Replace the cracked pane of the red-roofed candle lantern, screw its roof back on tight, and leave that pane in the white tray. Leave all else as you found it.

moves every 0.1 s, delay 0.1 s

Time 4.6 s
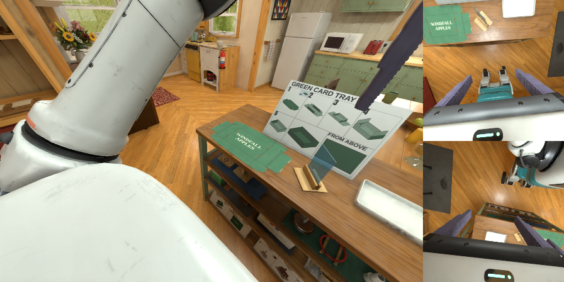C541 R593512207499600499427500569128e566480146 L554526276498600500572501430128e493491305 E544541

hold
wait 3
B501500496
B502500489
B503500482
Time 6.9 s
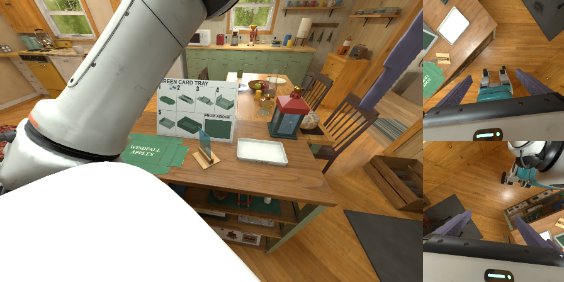C541 R593512206499600499428500569128e567481148 L555525275498600500571502430128e491491305 E545541

B515499418
B514499420
B513499422
B513499424
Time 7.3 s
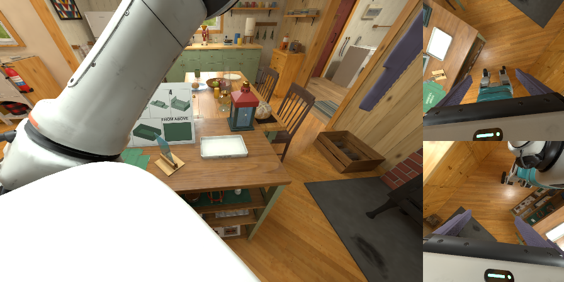C541 R593512206499600499428500569128e567481147 L555526275498600500571502430128e491491305 E545541

B513499427
B513499430
B512499434
B511499439
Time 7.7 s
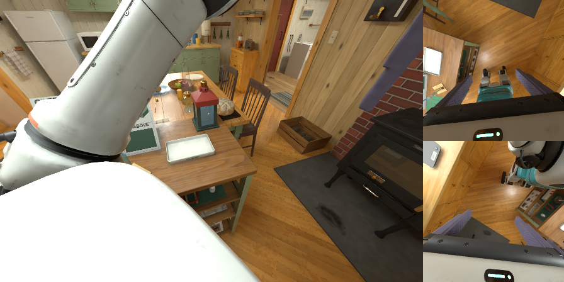C541 R593512206499600499428500569128e567481147 L555526275498600501571502430128e491491305 E545541

B510500444
B509500450
B508500456
R500500501 B506500462
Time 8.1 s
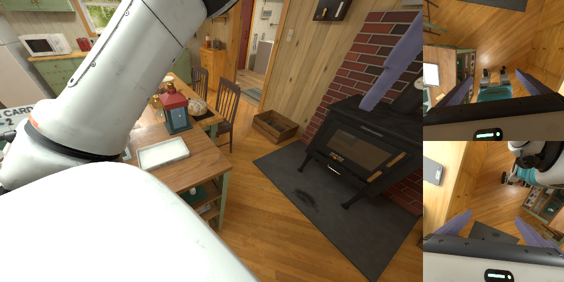C541 R593512206499600499428500569128e567481147 L555526275498600501571502430128e492491305 E545541

B505500468
L499500500 B505500474
L499500501 B504500481
R500500501 B502500489
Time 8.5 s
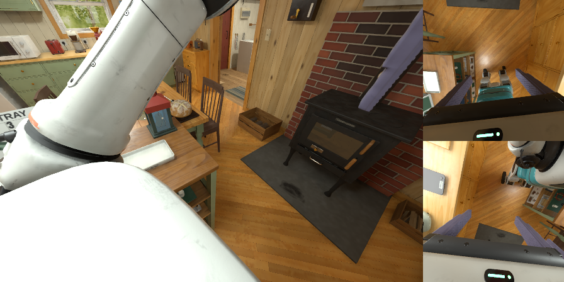C541 R593512206499600499428500569128e566481146 L554526275498600501571502430128e493491305 E545541

hold
B505500500
B513500500
B522500500
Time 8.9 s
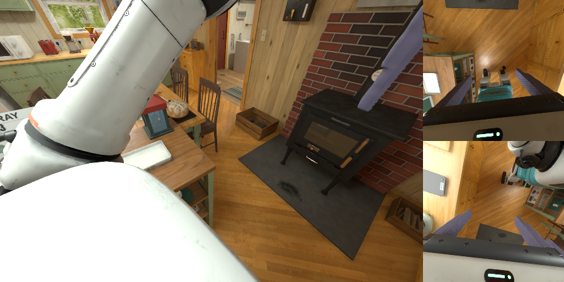C540 R593512207499600499428500569128e566481146 L554525276499600501571502430128e494491305 E545541

B531500500
B540500500
B547500499
B553500499
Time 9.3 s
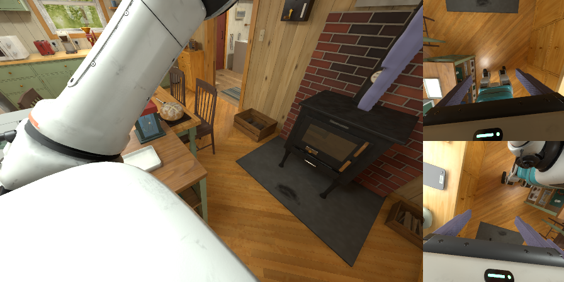C541 R593512207499600499428500569128e564481144 L554525276499600501571501430128e492491304 E545541

B558500500
B562500500
B565499500
B568500500
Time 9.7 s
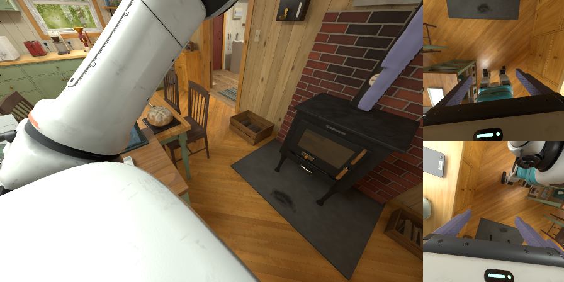C541 R593512207499600499428500569128e563481143 L554525276499600501571501430128e491491303 E545541

B568500500
R500500501 B567500499
B565500499
B562500500
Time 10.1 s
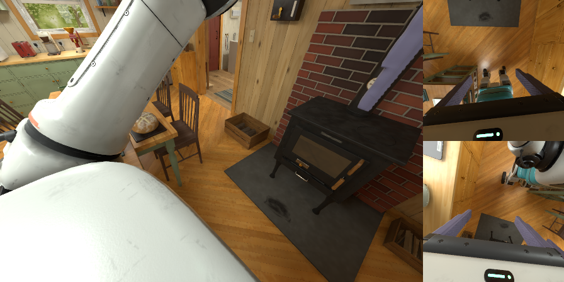C541 R593512207499600499428500569128e563480143 L554526276498600500571501430128e491491303 E545541

B558500500
B552500500
B545500500
B538500500
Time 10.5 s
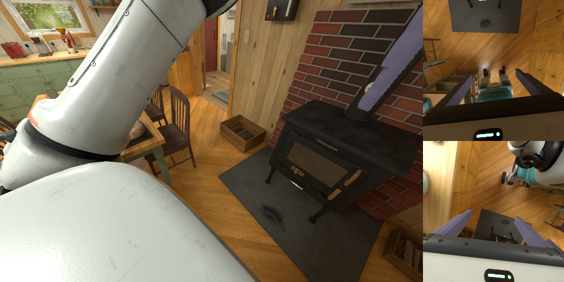C541 R593512207499600499428500569128e564480144 L554526276498600500571501430128e492491303 E545541

B530500500
B522500500
B513500500
hold
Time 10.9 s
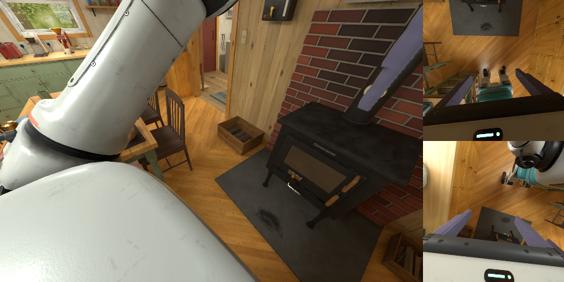C541 R593512207499600499428500569128e565480145 L554526276498600500571501430128e493491305 E545541

hold
hold
hold
hold
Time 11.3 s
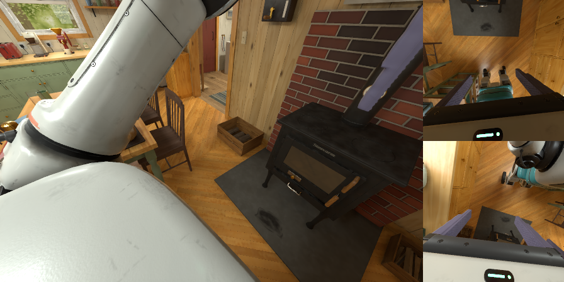C541 R593512207499600499428500569128e566481146 L554525276498600501571502430128e494491306 E545541

hold
B502500504
B505500510
B509500516
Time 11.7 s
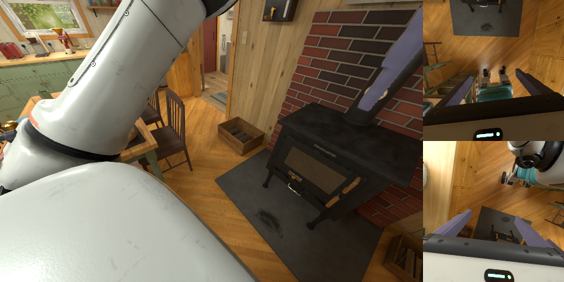C541 R593512207499600499428500569128e565481146 L554525276498600501571502430128e494491306 E545541

B513500522
B516500529
R500500501 B518501534
B521501539
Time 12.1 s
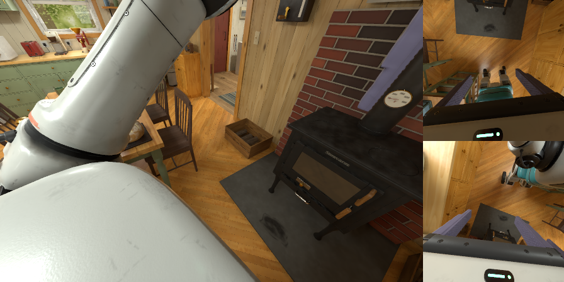C541 R593512207499600499428500569128e564481144 L554526276498600501571502430128e494491305 E545541

L499500501 B524501545
B527501550
R501500501 B530502555
B532502559
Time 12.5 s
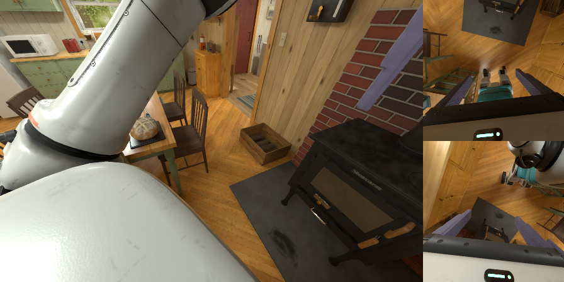C541 R593512207499600499428500569128e563480143 L554525276498600501571501430128e494491304 E545541

B534502564
R500500501 B537502568
B539502571
B540503573
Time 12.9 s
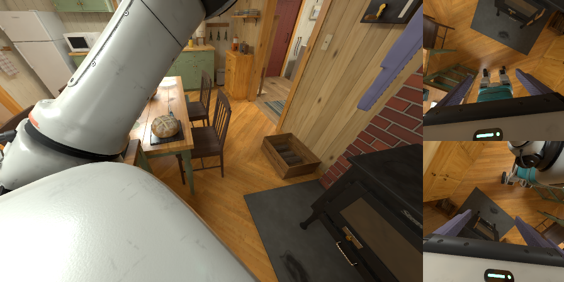C541 R593512207499600499428500569128e562480143 L554525276499600501571501430128e495491304 E545541

B541503576
L499500501 B542503579
R499500501 B543503581
B544504582
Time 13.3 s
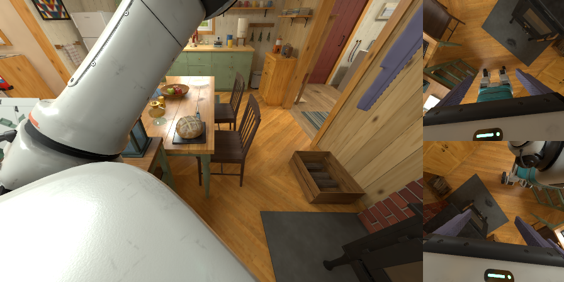C541 R593512207499600499428500569128e562480142 L554526276498600500571501430128e495491304 E545541

B545504583
B545503583
B545503583
B545503583
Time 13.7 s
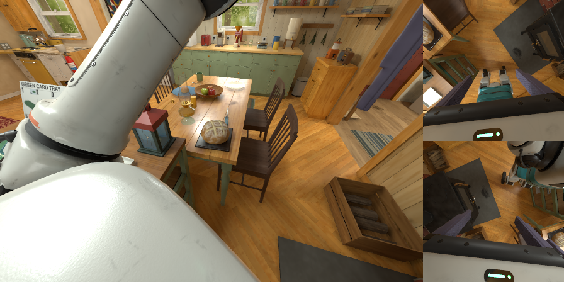C541 R593512207499600499428500569128e561480142 L554526276498600500571501430128e495491304 E545541

B545503582
B544503581
B542504579
B541503576
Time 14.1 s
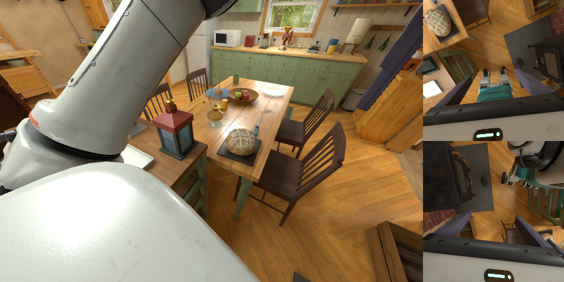C541 R593512207499600499428500569128e562480142 L554526276498600500571501430128e494491304 E545541

B540503573
B538502571
B536502567
B534502563
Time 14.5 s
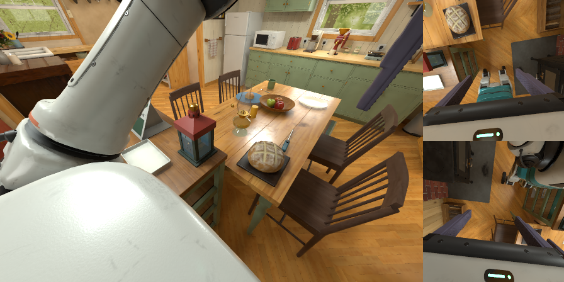C541 R593512207499600499428500569128e562480143 L554526276498600500571501430128e494491304 E545541

B532502559
B530502555
R500500499 B527501550
B524501545
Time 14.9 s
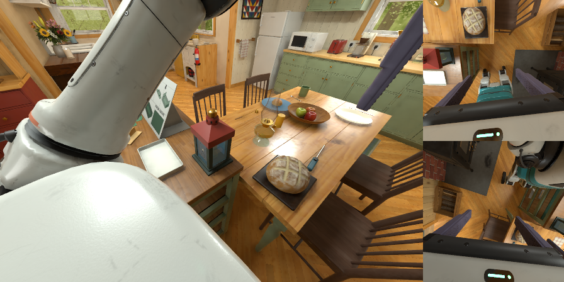C541 R593512207499600499428500569128e563480144 L554526276498600500571501430128e494491304 E545541

B521501539
R499499499 B518500533
L500500499 B515500528
B512500522
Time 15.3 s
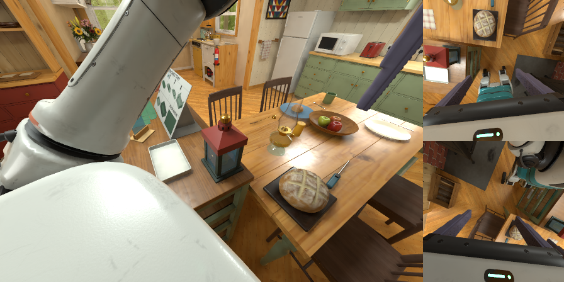C541 R593512207499600499428500569128e564480145 L554526276498600500571501430128e494491305 E545541

B509500516
R499500499 B505500510
hold
hold
